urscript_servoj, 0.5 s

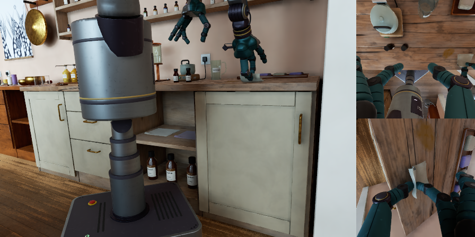R joints -12 53 -10 116 -31 -15 -5, 714 17 944, 41 36 -84, 65 54 54, 0, tips 0 -19 230, 37 135 227, 0 9 233, -37 135 227. L joints -40 23 -65 119 3 42 111, 522 380 1179, 0 0 -100, 70 -71 0, 80, tips 0 55 232, 37 -164 206, 0 -53 235, -37 -164 207. Torso joints 241. Camera -14 -1203 992, 24 95 -20, 97 -25 -5
servoj([-0.2178, 0.9273, -0.1807, 2.0193, -0.5332, -0.2639, -0.0874]) # right
rq_move(255) # right
set_thumb([0.000, -0.019, 0.230]) # right
set_index([0.037, 0.135, 0.227]) # right
set_middle([0.000, 0.009, 0.233]) # right
set_ring([-0.037, 0.135, 0.227]) # right
servoj([-0.6987, 0.4020, -1.1264, 2.0842, 0.0544, 0.7402, 1.9444]) # left
rq_move(154) # left
set_thumb([0.000, 0.055, 0.232]) # left
set_index([0.037, -0.164, 0.206]) # left
set_middle([0.000, -0.053, 0.235]) # left
set_ring([-0.037, -0.164, 0.207]) # left
set_torso([0.241])

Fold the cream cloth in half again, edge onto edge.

rq_move(229) # right
set_thumb([0.000, -0.026, 0.232]) # right
set_index([0.037, 0.164, 0.207]) # right
set_middle([0.000, 0.023, 0.235]) # right
set_ring([-0.037, 0.164, 0.206]) # right
set_thumb([0.000, 0.056, 0.232]) # left
